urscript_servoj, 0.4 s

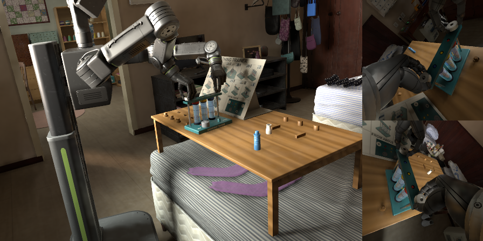R joints 124 23 -125 127 73 -78 133, 445 -97 376, 0 1 -100, 87 -50 0, 21, tips 15 21 104, 18 54 106, 3 54 106, -11 47 102, -23 48 92. L joints 89 4 -88 41 121 -75 -68, 603 -42 375, 0 0 -100, 17 98 0, 21, tips 14 -22 104, 20 -56 105, 5 -55 105, -9 -36 47, -18 -35 43. Torso joints 674. Base. Camera 107 -1346 698, 22 92 -31, 96 -26 -10
servoj([2.1654, 0.4013, -2.1898, 2.2236, 1.2778, -1.3671, 2.3177]) # right
rq_move(190) # right
set_thumb([0.015, 0.021, 0.104]) # right
set_index([0.018, 0.054, 0.106]) # right
set_middle([0.003, 0.054, 0.106]) # right
set_ring([-0.011, 0.047, 0.102]) # right
set_little([-0.023, 0.048, 0.092]) # right
servoj([1.5486, 0.0678, -1.5347, 0.7102, 2.1200, -1.3009, -1.1837]) # left
rq_move(189) # left
set_thumb([0.014, -0.022, 0.104]) # left
set_index([0.020, -0.056, 0.105]) # left
set_middle([0.005, -0.055, 0.105]) # left
set_ring([-0.009, -0.036, 0.047]) # left
set_little([-0.018, -0.035, 0.043]) # left
set_torso([0.674])
set_base([0.000, 0.000, 0.0000])

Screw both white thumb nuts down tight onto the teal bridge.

servoj([2.2383, 0.5734, -2.3031, 2.3252, 1.0358, -1.0160, 1.8430]) # right
rq_move(175) # right
set_thumb([0.014, 0.020, 0.104]) # right
set_index([0.018, 0.056, 0.106]) # right
set_middle([0.003, 0.058, 0.106]) # right
set_ring([-0.011, 0.050, 0.102]) # right
set_little([-0.023, 0.052, 0.092]) # right
servoj([1.6559, 0.2679, -1.7368, 1.1969, 1.8937, -0.8483, -0.3219]) # left
rq_move(174) # left
set_thumb([0.014, -0.020, 0.104]) # left
set_index([0.021, -0.058, 0.105]) # left
set_middle([0.005, -0.058, 0.105]) # left
set_base([0.000, 0.000, -0.0003])
